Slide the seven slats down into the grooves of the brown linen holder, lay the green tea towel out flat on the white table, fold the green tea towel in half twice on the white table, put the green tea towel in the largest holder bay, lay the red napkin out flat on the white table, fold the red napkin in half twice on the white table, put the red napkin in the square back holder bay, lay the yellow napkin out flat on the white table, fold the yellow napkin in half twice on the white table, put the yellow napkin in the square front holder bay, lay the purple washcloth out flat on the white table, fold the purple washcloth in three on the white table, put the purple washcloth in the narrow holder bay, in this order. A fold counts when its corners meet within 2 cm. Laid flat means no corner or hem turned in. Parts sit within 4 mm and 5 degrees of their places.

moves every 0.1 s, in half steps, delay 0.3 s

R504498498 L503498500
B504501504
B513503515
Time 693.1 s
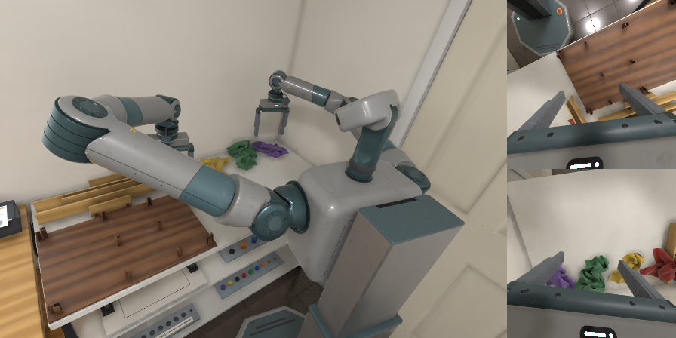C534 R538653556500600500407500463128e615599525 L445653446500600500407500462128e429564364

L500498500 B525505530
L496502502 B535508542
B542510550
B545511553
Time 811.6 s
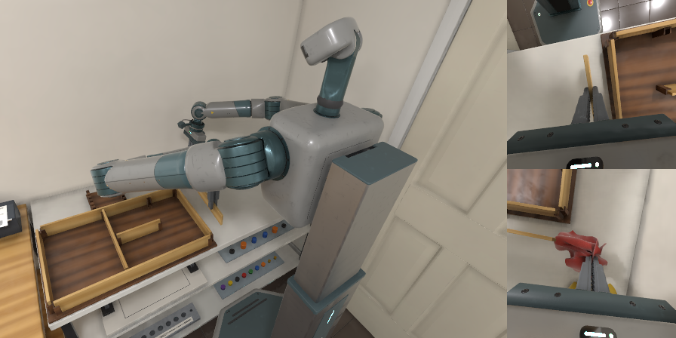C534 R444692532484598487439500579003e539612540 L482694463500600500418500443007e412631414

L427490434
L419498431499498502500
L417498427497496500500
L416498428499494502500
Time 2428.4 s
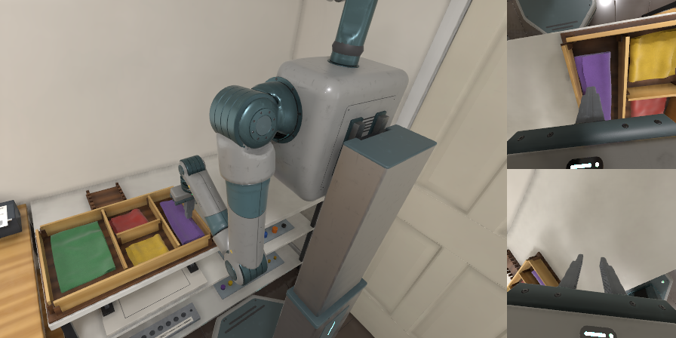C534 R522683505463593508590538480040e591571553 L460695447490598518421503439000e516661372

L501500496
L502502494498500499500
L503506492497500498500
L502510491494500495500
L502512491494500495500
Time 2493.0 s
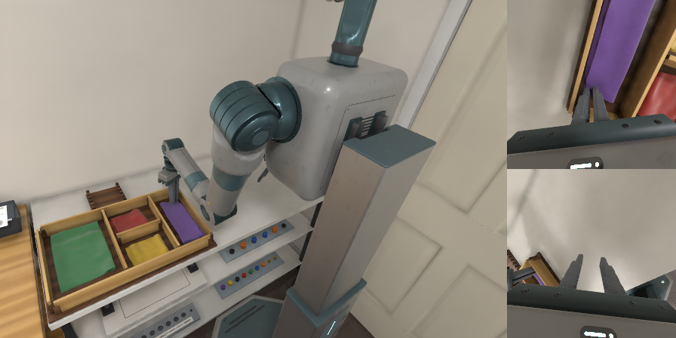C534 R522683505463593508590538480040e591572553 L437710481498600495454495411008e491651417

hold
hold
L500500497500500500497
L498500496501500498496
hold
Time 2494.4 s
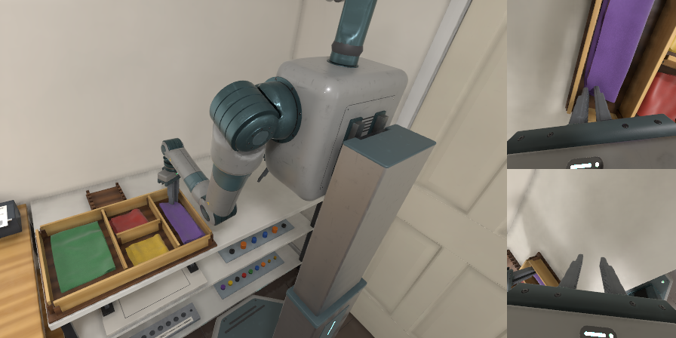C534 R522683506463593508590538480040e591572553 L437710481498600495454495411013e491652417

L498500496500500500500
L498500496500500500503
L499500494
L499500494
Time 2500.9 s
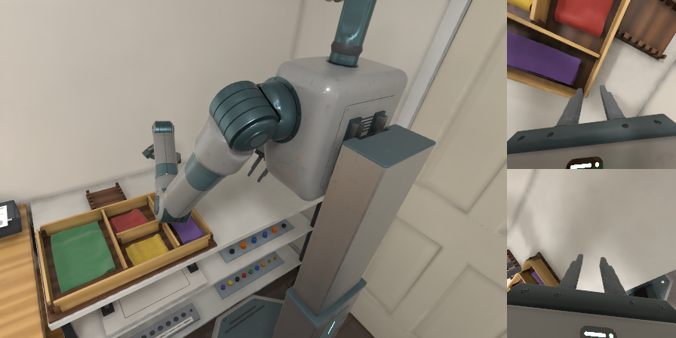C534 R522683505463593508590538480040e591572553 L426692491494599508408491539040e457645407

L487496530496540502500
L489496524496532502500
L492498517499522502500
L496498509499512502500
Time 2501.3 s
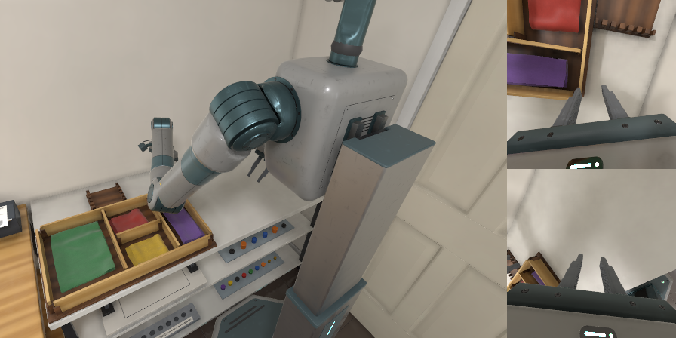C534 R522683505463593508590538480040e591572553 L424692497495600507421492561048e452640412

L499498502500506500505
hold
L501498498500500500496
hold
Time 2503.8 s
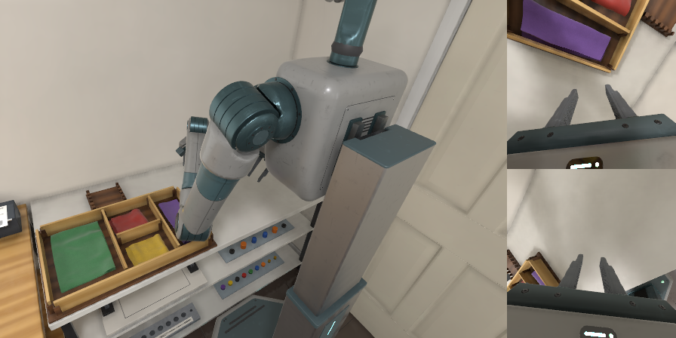C534 R522683505463593508590538480040e591572553 L460675486490597524409481537065e476655398

L578476464512478497500e449496461
L574476466512480497500e412486470
L560482471511484496500e408478485
R500498497 L543486477506488495504e421478498
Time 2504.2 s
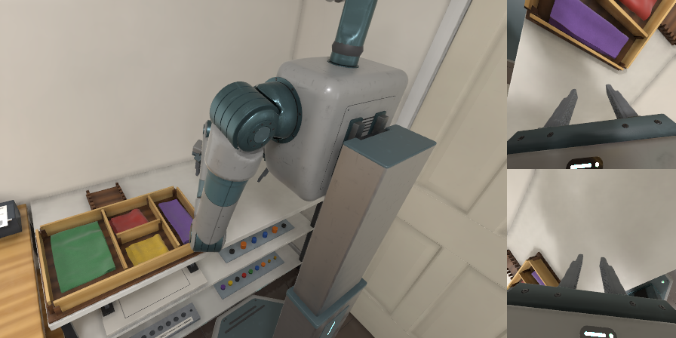C534 R522683506463593508590538480040e591571553 L474671480487595530405480522068e485658392

L525494484e450484502
L512496491e472490504
L505498496501500498497
L501498498
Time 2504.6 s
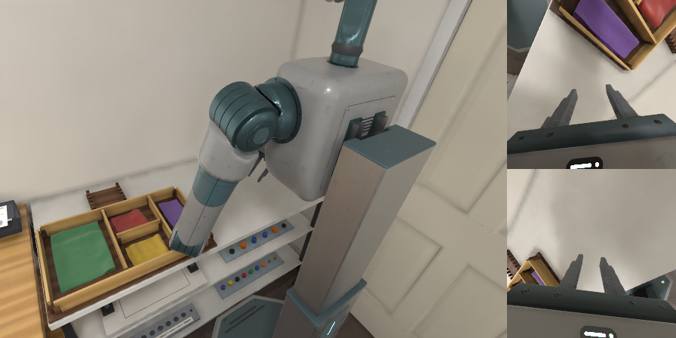C534 R522683505463593508590538480040e591572553 L485668475485593535403480511068e472656388

L500498497500500500500
hold
hold
hold
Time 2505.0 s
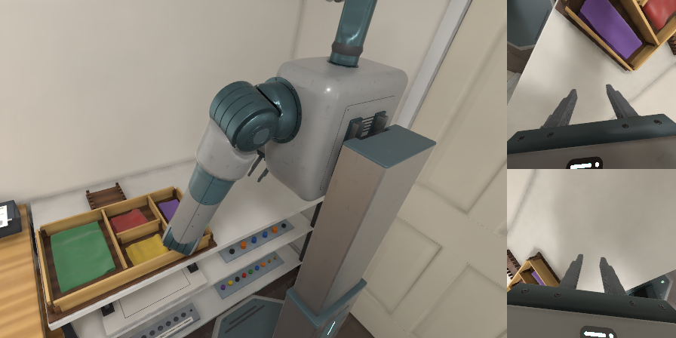C534 R522683505463593508590538480040e591571553 L486667475485592535402481509069e469655388

hold
hold
hold
hold
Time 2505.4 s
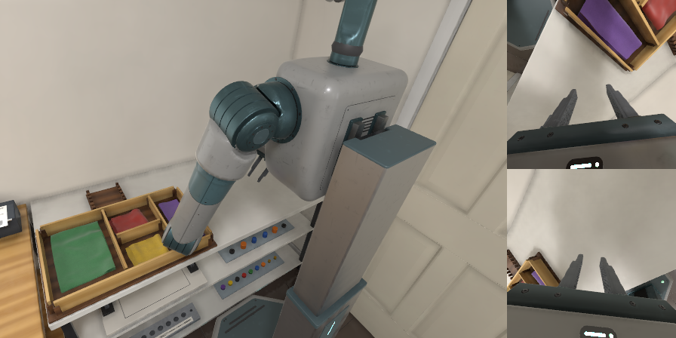C534 R522683505463593508590538480040e591572553 L486667474485593535402481510069e469655388

hold
hold
hold
hold
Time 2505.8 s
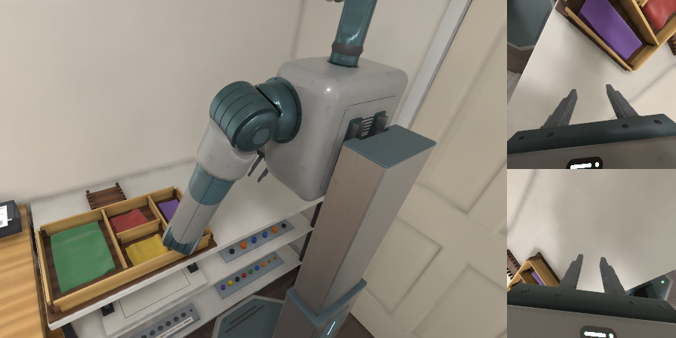C534 R522683505463593508590538480040e591572553 L486667474485593535402481510069e469655388

hold
hold
hold
hold
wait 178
done
